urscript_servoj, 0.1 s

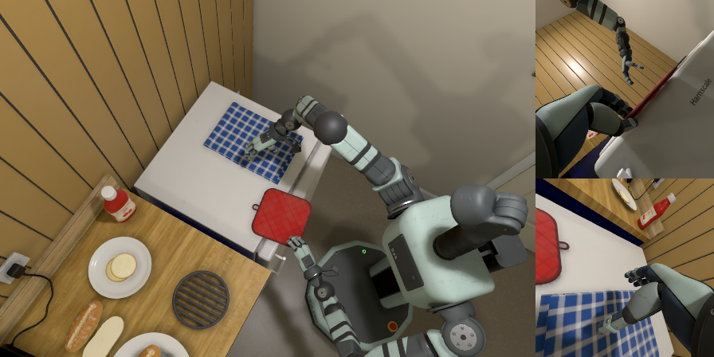R joints 135 25 -63 106 -59 1 -39, 394 -514 119, 1 0 -100, 100 0 1, 81, tips 13 -11 103, 18 89 104, 3 90 105, -11 90 102. L joints 62 8 52 91 -45 6 -119, 357 -205 8, 21 -77 -60, -15 58 -80, 8, tips 13 -29 104, 18 -49 105, 3 -51 105, -11 -48 102. Torso joints 748. Camera 609 90 1417, -15 -36 -92, -96 28 5
servoj([2.3607, 0.4360, -1.1069, 1.8500, -1.0379, 0.0191, -0.6765]) # right
rq_move(0) # right
set_thumb([0.013, -0.011, 0.103]) # right
set_index([0.018, 0.089, 0.104]) # right
set_middle([0.003, 0.090, 0.105]) # right
set_ring([-0.011, 0.090, 0.102]) # right
servoj([1.0898, 0.1404, 0.9024, 1.5879, -0.7931, 0.0984, -2.0693]) # left
rq_move(228) # left
set_thumb([0.013, -0.029, 0.104]) # left
set_index([0.018, -0.049, 0.105]) # left
set_middle([0.003, -0.051, 0.105]) # left
set_ring([-0.011, -0.048, 0.102]) # left
set_torso([0.748])

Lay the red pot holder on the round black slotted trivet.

set_index([0.018, 0.088, 0.105]) # right
servoj([1.1223, 0.1507, 0.9058, 1.6372, -0.7775, 0.1334, -2.0647]) # left
rq_move(255) # left
set_thumb([0.015, -0.049, 0.096]) # left
set_index([0.017, -0.038, 0.101]) # left
set_middle([0.003, -0.043, 0.102]) # left
set_ring([-0.010, -0.043, 0.101]) # left
